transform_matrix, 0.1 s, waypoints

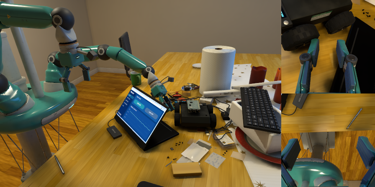R 543 -176 298, 0 0 -100, 0 -100 0, 96. L 801 145 57, 62 -43 -66, -26 -90 33, 32. Camera 1025 -678 557, -38 82 -43, 92 38 -8
right matrix: 1.000 0.000 0.000 0.543 0.000 -1.000 0.003 -0.176 0.000 -0.003 -1.000 0.298; gripper: 0.096
left matrix: 0.742 -0.265 0.616 0.801 0.031 -0.904 -0.426 0.145 0.670 0.335 -0.663 0.057; gripper: 0.032

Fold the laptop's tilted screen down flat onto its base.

right matrix: 1.000 0.000 -0.001 0.544 0.000 -1.000 0.000 -0.271 -0.001 0.000 -1.000 0.298
left matrix: 0.870 -0.207 0.447 0.772 -0.014 -0.918 -0.397 0.151 0.492 0.339 -0.802 0.147
